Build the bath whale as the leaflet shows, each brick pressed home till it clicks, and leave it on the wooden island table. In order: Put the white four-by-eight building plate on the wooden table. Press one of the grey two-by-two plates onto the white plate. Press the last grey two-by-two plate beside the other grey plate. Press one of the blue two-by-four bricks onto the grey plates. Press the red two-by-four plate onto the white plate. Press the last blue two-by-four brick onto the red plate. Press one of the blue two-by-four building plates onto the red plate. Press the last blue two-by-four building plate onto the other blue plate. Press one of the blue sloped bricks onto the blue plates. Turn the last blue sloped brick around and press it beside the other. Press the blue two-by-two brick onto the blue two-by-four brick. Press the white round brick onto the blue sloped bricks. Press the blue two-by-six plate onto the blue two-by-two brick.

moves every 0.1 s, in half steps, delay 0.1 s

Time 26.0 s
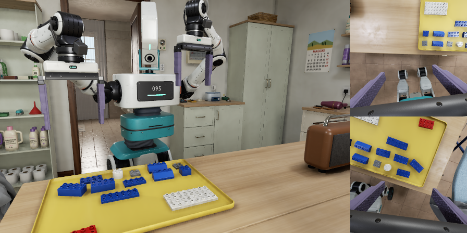C510 R429532399499600500416499446128e375474451 L516507457502600500416502446128e547473516

hold
B505500504
B518500515
B534501529
R506504495 B544502538
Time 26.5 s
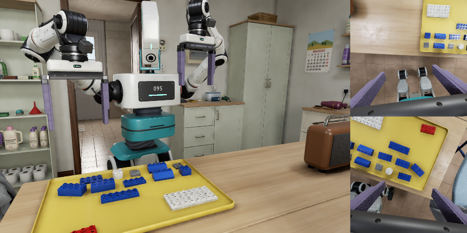C510 R433532396500600500417500444128e378474447 L519506456502600500417502445128e549473515

B546502539
L501500502 B540501533
B527500522
B510500509
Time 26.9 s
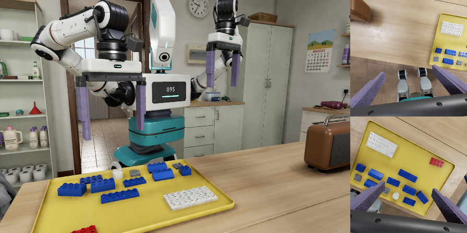C510 R466533377499600500424499434128e402474423 L543507447502600500424501435128e564473511

hold
hold
hold
hold
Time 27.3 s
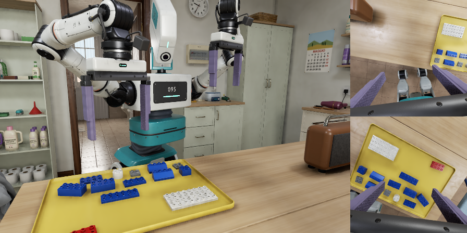C510 R467532377499600500425499434128e405474420 L544507447502600500424502435128e566473510

R500500500 L500500500
hold
hold
L501500502
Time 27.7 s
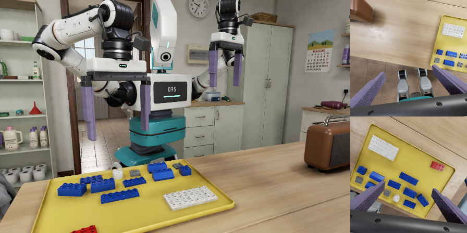C510 R467532377499600500425499434128e405474420 L544507447502600500425502434128e566473510

R508504501500494500500 L509504511e510494515
R518510503500486500494 L515508521500498500500e520488530
R530516504500480500500 L524510535e529482546
R538522502500474500490 L532514546500496500500e534480561
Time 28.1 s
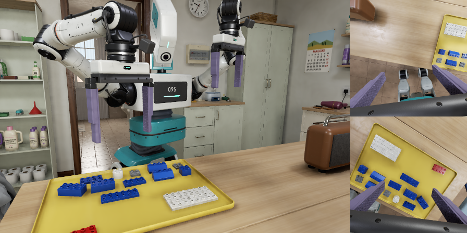C510 R470534377499600500430499429128e406474420 L546508450502600500425502434128e568471513

R544524502500468500500 L537516555500496500500e534480571
R547524502500466500486 L539518561501496502500e537488571
R548524501499464498500 L542518561501496502500
R550526500499464498495 L544520560500496500500
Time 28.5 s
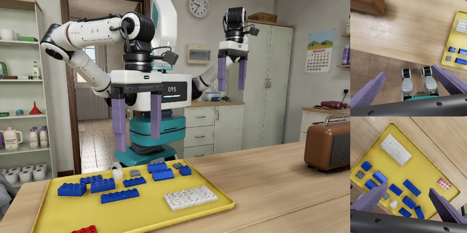C510 R478539378499600500447499415113e414474417 L553511461502600500427502432128e576467528

R550526500500466500500 L544520560500496500500
R548526501500466500496 L544518560501496502500
R550526500499464498500 L545518562503496500500e528516563
R550526500499464498495 L545518564502494499500
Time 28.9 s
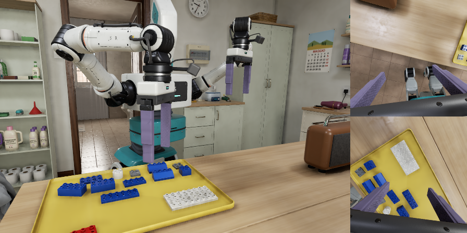C510 R491545378499600500475499403104e423475414 L564516476501600500429501429128e585472543

R548528501500464500500 L543520566
R547528499500464500495 L546522566503496500500
R543532500500466497500 L545520564503496500500
R537534500500466497496 L542516564500496500500e511528565
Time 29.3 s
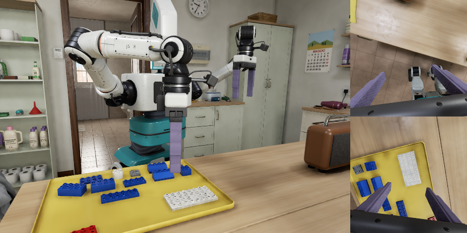C510 R501551378499600500503500400094e433477411 L575521491502600500432501427128e591477558

R530538501499466498500 L538516562500496500500
R525540502499470498500 L537516555502496499500
R518538500500474500500 L532514544503496500500
R513532500500478500496 L524512535
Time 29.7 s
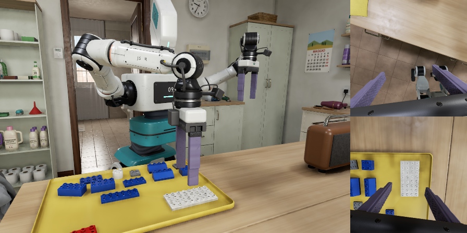C510 R507560379500600500528500404090e439482409 L583524504502600500434501425128e593484572

R510524502499484498500 L519508526500498500500
R507516502500490500500 L514504520
R503508500500496500500 L508502512
hold
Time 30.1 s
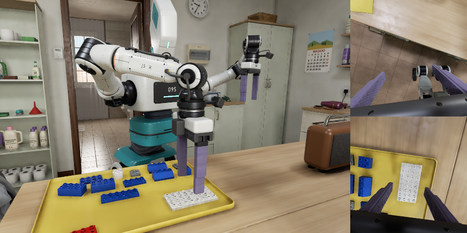C510 R509565379499600500538500408086e441485408 L587526509501600500435501424128e594488577

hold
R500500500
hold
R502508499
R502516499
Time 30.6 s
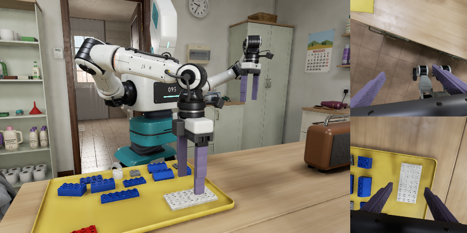C510 R509565379500600499538499408086e441485408 L587526509502600500435501424128e594489578

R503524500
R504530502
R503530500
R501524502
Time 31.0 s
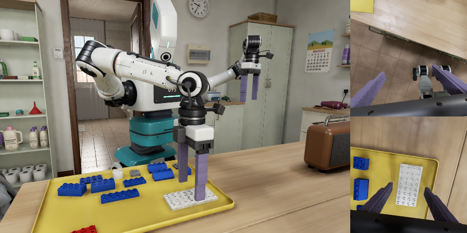C510 R510570379500600499538500408086e443487407 L587526509502600500435501424128e594489578

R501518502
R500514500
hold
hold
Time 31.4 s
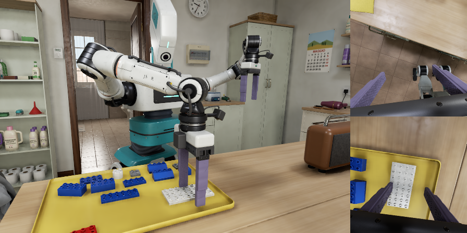C510 R510573379500600500538500408086e443488407 L587526510502600500435501424128e594489578

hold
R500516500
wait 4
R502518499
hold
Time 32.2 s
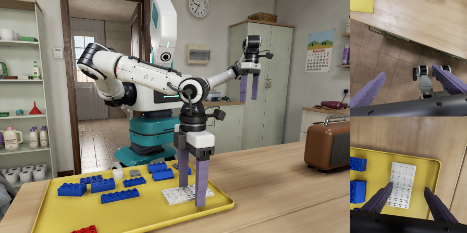C510 R510573379499600500538501408086e444488407 L587526510502600500435501424128e594489578

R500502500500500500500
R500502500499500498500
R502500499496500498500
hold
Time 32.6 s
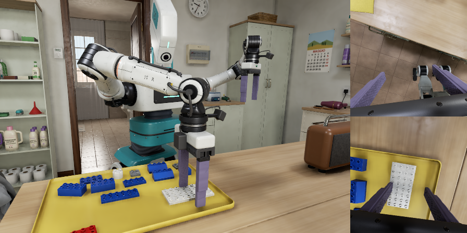C510 R510573379499600501538501408086e444488407 L587526509502600500435501424128e594489578

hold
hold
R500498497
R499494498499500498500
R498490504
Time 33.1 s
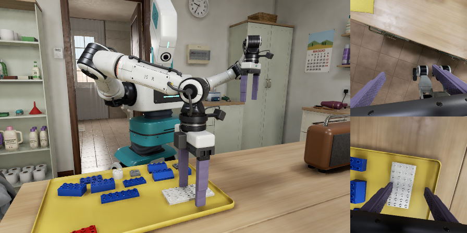C510 R510573379499600500538500408086e443488407 L587526509502600500435501424128e594489578

R496490511497502500500
R495496515
R495500515500502500500
R495500515
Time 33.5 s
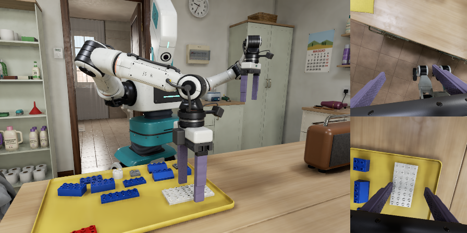C510 R509571381500600499538499407086e441486408 L587526509502600500435501424128e594489578

R496500514
R498500510500502500500
R498502507
hold
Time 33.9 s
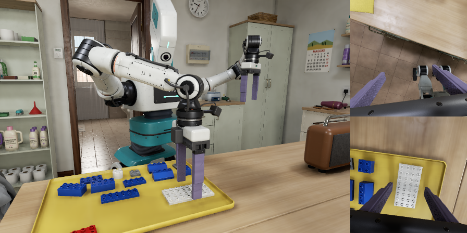C510 R509571384500600499536499407086e440485408 L587526509502600500435501424128e594489578

hold
hold
R501502502
R501506502
R501510502
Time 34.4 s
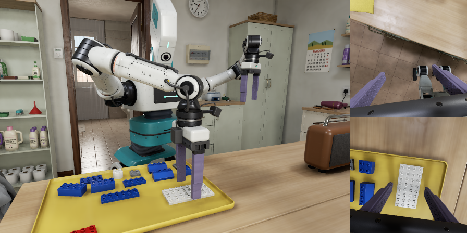C510 R509572384500600499536499407086e440485408 L587526509502600500435501424128e594489578

R500510500
R500508500
R498508501
R498506501
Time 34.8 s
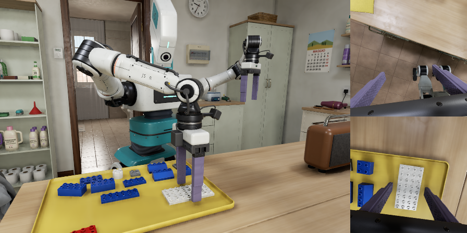C510 R509573385500600499536499407086e440486408 L587526509502600500435501424128e594489578

R500504500
R502504499
R500504500
hold
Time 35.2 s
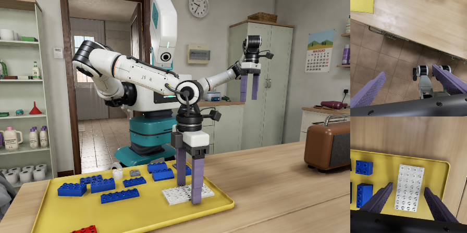C510 R509575385500600499536499407086e440486407 L587526509502600500435501424128e594489578

hold
R500500500
hold
R500502500
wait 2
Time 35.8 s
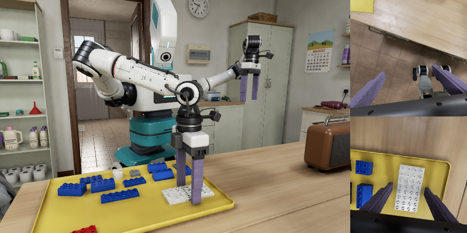C510 R509575385500600499536499407086e440486407 L587526509502600500435501424128e594489578

hold
hold
R500502500
hold
hold
hold
R500502500
hold
hold
R500500500
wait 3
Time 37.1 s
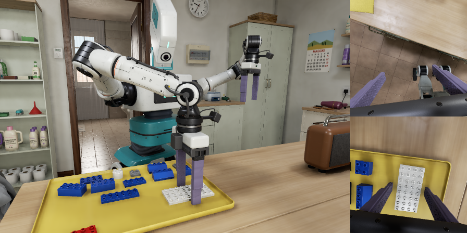C510 R509575385500600499536499407086e440487407 L587526509502600500435501424128e594489578

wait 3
R500500497500500500460
R500498497500500500460
R500500500500500500460
hold
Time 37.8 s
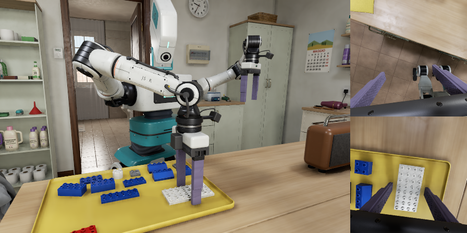C510 R509575384500600499536499407076e440487407 L587526509502600500435501424128e594489578

R500500500500500500460
R500500500500500500490
R500500500500500500490
R500500500500500500490
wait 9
R500484500
R500468500
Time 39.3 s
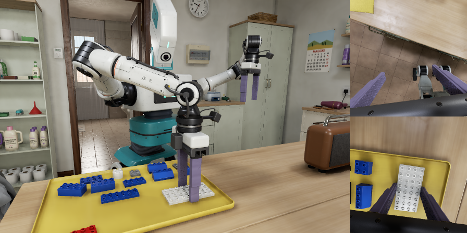C510 R508575385500600499536499407063e440487407 L587526509502600500435501424128e594489578

R500458500500506500500
R501454502501514502500
R508454509501522502500
R514460517500530500500
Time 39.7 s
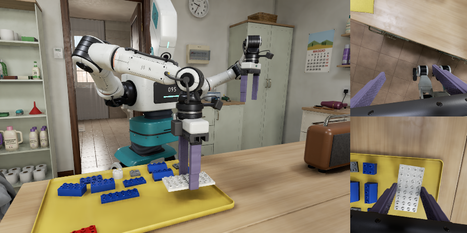C510 R509565385499600499529499404063e439483409 L587526509502600500435501424128e594489578

R519472526500534500500
R520484533500534500500e510498502
R521494537500534500500e506512495
R521500537502534499500e506516492
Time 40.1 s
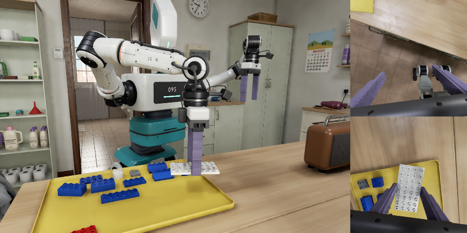C510 R513560391499600499504499400063e441480411 L587526510502600500435501424128e594489578

R524500537502534499500e511518491
R524500537500534500500e512526490
R525502539500532500500e515536487
R524502540502534499500e515542484
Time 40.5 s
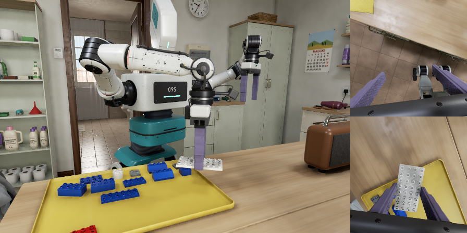C510 R519560399499600499477499403063e444484409 L587526509502600500435501424128e594489578

R520500536502532499500e511534488
R510500521502520499500
R504500507
hold
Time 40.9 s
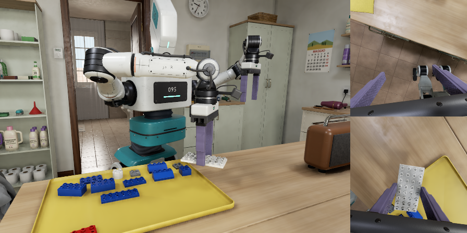C510 R522560405500600500459500409063e446490407 L587526509502600500435501424128e594489578

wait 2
R499500498 B500500501
R497498497 L501500502 B499500502
R499498496 L501500504 B498500504
R498500494500502500500 L500500506500498500500 B498500506
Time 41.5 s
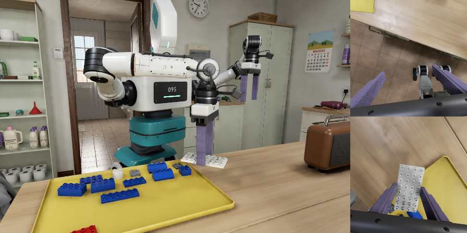C510 R522560405500600500460500408063e446490407 L587526510502600500435501424128e593489578

R498500494 L500500506 B497500507
R497500490500502500500 L501500504 B496500509
R492500488497502500500 L501498507500498500500 B496500511
R491500487497504500500 L501500507 B496500512
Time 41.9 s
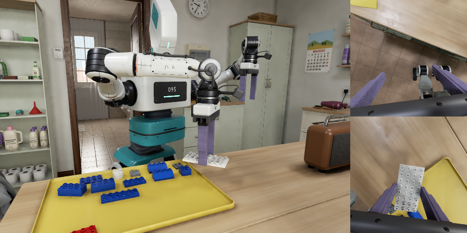C510 R523560406500600500461500408063e447490407 L587526514501600500437501422128e591489583

R490500485500504500500 L501500504 B495500513
R489500484500504500500 L501500504 B494500514
R486498483500506500500 L500500506500498500500 B493500516
R486498480500506500500 L500500506 B493500517
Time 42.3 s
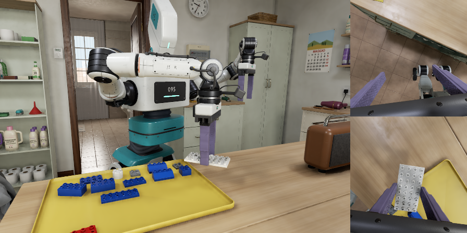C510 R525560406500600499462499408063e449491407 L586526522501600501442501419128e587490591

R483500477500506500500e484510493 L500500506 B493500518
R482502476500506500500 B493500519
R481500474500508500500 L500500503500498500500 B492500520
R478500474500508500500 L500500506 B491499521
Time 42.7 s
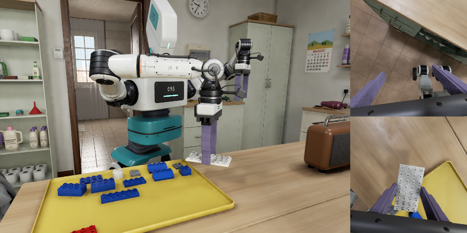C510 R526560407500600500462500407063e450492407 L584526531501600500446501416128e581490600

R478500474500508500500 B491499522
R477500473500508500500 L500500503 B491500522
R478500471498508501500 B491500523
R475500471498508501500 L501500504 B491500523
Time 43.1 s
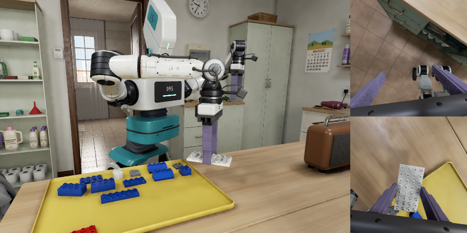C510 R527560407500600500463500407063e450492408 L580526543502600501454501411128e573491611

R474498470500510500500 B491500524
R474500470500510500500 B491500524
R474500470500510500500 B490500524
R473500468500510500500 B490500523
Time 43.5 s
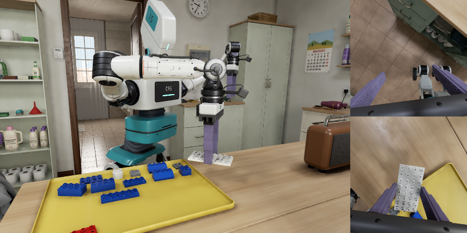C510 R527560408500600500463500407063e451493408 L576526555501600501460501408128e564491622

R473500468500508500500e472512492 B491500523
R473500468500508500500 B491499523
R473500468498510501500 B491499523
R472498471498510501500 B491500523
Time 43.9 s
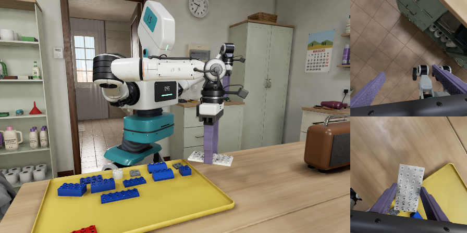C510 R527560408500600500463500407063e451495408 L571526566501600501467501406128e554491631

R474500472500508500500 L500500500 B491500522
R474502472500508500500 L502500499 B492500521
R472500471500508500500 L499500496 B492500520
R475500471500508500500 L502500496 B492500519
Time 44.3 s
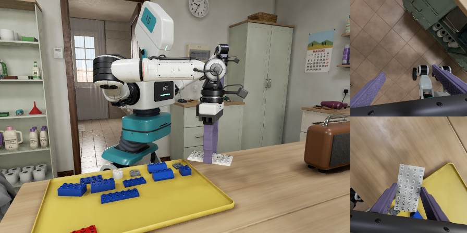C510 R527560408500600500463500407063e451496408 L565526575501600501474501403128e544491640

R475500474500508500500 L502500496 B493500518
R476500475500508500500 B494500517
R478500477500508500500 L502500496500502500500 B494500516
R479500479498508501500 L502500496 B494500514
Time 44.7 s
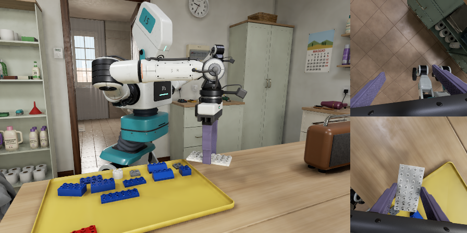C510 R526560408500600500463500407063e450497408 L560526582501600501479501402128e535490645

R480500480498506501500 L502500496 B494500513
R482500482500506500500 L502500496 B495500512
R483500483 L500500494500502500500 B496500510
R484500485500504500500 L500500494 B497500508
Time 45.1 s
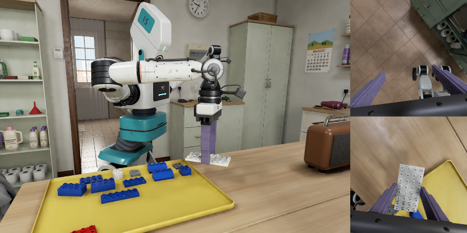C510 R525560407500600499462499408063e449498408 L557526587501600501483501402128e529490649

R485500486500504500500 L503500495 B497500507
R488500489500504500500 L503500495 B498500506
R489500491 L502500496500502500500 B499500504
R491500492500502500500 L503502495 B499500502
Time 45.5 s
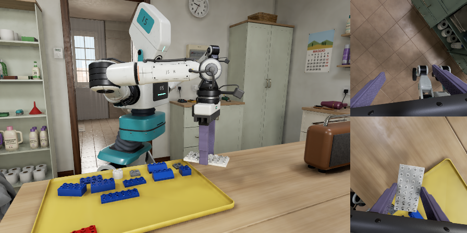C510 R524560407500600500461500408063e448498408 L555526589501600501484501401128e526490651

R490500495500502500500 L502500493500502500500
R493500498 L500500494
R496500498 L502500496
hold
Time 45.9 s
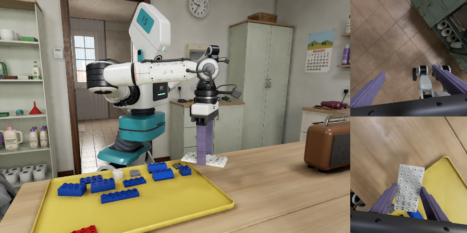C510 R522560406500600499460500408063e446499408 L555526588501600501483501401128e526489650

R497500500500502500500
hold
R500500500
hold
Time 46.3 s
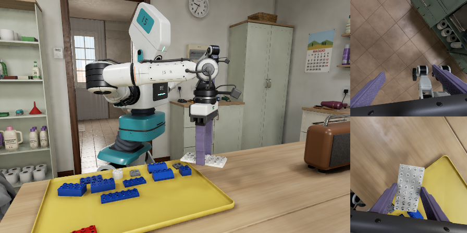C510 R522560406500600499460500409063e446499408 L555526588501600501483501401128e526489650

hold
R505500506500506500500
R510500515500514500500
R516500525500520500500e516478507
R522498531500526500500
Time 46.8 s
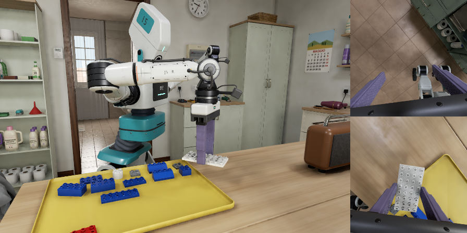C510 R523560408500600499453500412063e447499408 L555526588501600501483501401128e526489650

R527498538500532500500e526468515
R529500541500534500500e530462516
R528498542500534500500e531464518
R525502542502536499500
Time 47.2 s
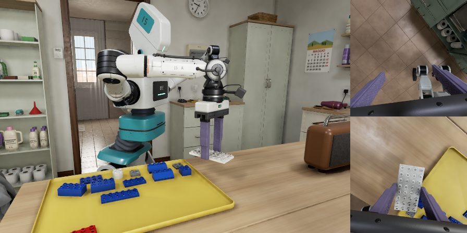C510 R530560416499600499433499426063e453491411 L555526588501600501483501401128e526489650

R525510539502536499500
R524518535503534500500
R516528525501534502500
R510534515500530500500
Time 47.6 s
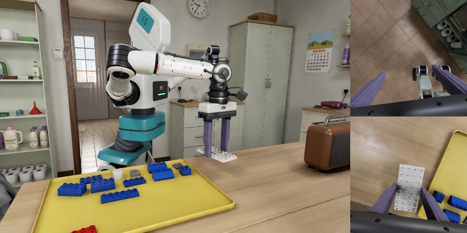C510 R534562423499600500417499444063e460487414 L555526588501600501483501401128e526489650

R504538507502522499500
R501536502502514499500
R499532498500508500500
R497524500
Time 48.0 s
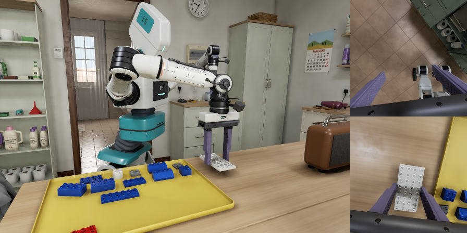C510 R536571425499600501408499461063e462489415 L555526588501600501483501401128e526489650

R497512500e500496503
R500504500
hold
hold
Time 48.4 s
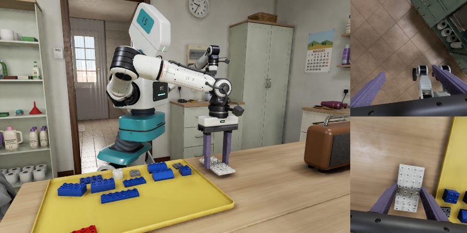C510 R536573425499600500408499461063e463489415 L555526588501600501483501401128e526489650

hold
R500504497
R502508496
R500508497
R502506499499500498500
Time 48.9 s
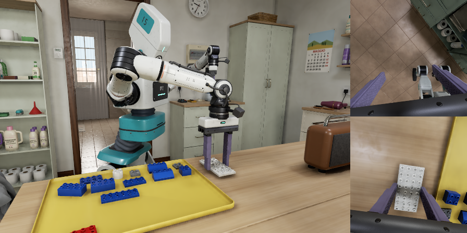C510 R536574425499600501408499461063e463489415 L555526588501600501483501401128e526489650

R500506500
R500506500
hold
R500502500
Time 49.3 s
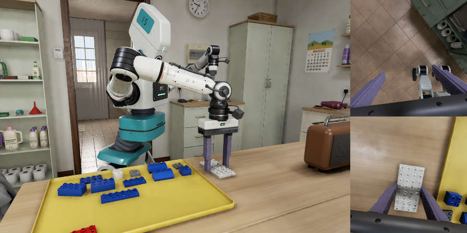C510 R536576425500600500408500461063e463489415 L555526588501600501483501401128e526489650

hold
R499502498
hold
R500502500
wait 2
